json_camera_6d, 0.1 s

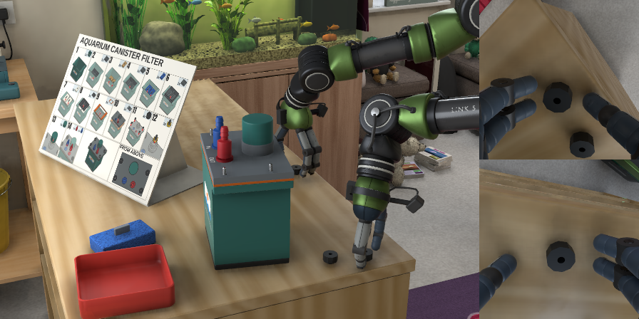R 125 12 1585, 4 96 29, 59 21 -78, 68, tips 0 -47 144, 12 38 146, -12 38 147. L 221 159 1248, 1 86 52, -39 48 -79, 40, tips 0 30 145, 12 -28 146, -12 -28 147. Base. Camera 672, -2 -92 -40
{"right": {"position": [0.125, 0.012, 1.585], "rotation": [0.807, -0.204, 0.554, 0.589, 0.212, -0.780], "gripper": 0.068, "thumb": [0.000, -0.047, 0.144], "index": [0.012, 0.038, 0.146], "middle": [-0.012, 0.038, 0.147]}, "left": {"position": [0.221, 0.159, 1.248], "rotation": [0.920, 0.195, -0.341, -0.393, 0.478, -0.786], "gripper": 0.040, "thumb": [0.000, 0.030, 0.145], "index": [0.012, -0.028, 0.146], "middle": [-0.012, -0.028, 0.147]}, "base": [0.000, 0.000, 0.000]}

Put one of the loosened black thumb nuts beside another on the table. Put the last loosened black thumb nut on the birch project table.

{"right": {"position": [0.124, 0.014, 1.586], "rotation": [0.807, -0.205, 0.554, 0.589, 0.209, -0.781], "gripper": 0.075, "thumb": [0.000, -0.053, 0.144], "index": [0.012, 0.039, 0.146], "middle": [-0.012, 0.039, 0.147]}, "left": {"position": [0.221, 0.161, 1.248], "rotation": [0.920, 0.192, -0.341, -0.391, 0.479, -0.786], "gripper": 0.047, "thumb": [0.000, 0.036, 0.146], "index": [0.012, -0.028, 0.146], "middle": [-0.012, -0.028, 0.147]}, "base": [0.000, 0.000, 0.000]}
